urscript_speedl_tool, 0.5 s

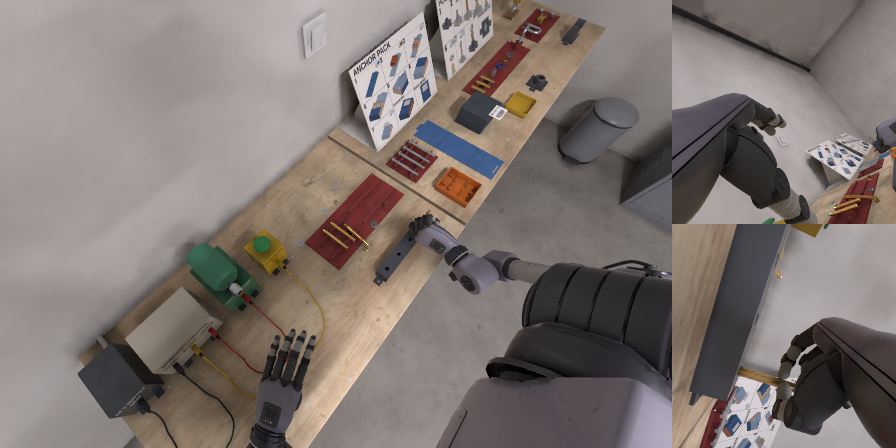R 263 781 421, 6 24 97, -98 -16 10, 0, tips 15 36 108, 22 55 109, 5 45 64, -12 42 58, -28 39 53. L -64 675 41, 28 43 86, -13 90 -40, 96, tips 15 12 123, 26 -105 124, 5 -106 125, -16 -106 122, -40 -102 103. Base. Head -52 63. Camera 1669, 0 89 45, 100 0 0

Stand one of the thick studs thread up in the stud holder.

speedl(in_tool([0.028, -0.003, 0.008, 0.00, 0.00, 0.00]), a=5) # right
rq_move(255) # right
set_thumb([0.000, 0.000, 0.000]) # right
set_index([0.000, 0.000, 0.000]) # right
set_middle([0.000, 0.000, 0.000]) # right
set_ring([0.000, 0.000, 0.000]) # right
set_little([0.000, 0.000, 0.000]) # right
speedl(in_tool([0.000, 0.000, 0.000, 0.00, 0.00, 0.00]), a=5) # left
rq_move(0) # left
set_thumb([0.000, 0.000, 0.000]) # left
set_index([0.000, 0.000, 0.000]) # left
set_middle([0.000, 0.000, 0.000]) # left
set_ring([0.000, 0.000, 0.000]) # left
set_little([0.000, 0.000, 0.000]) # left
set_base([0.000, 0.000, 0.000])
set_head([0.00, 0.00])
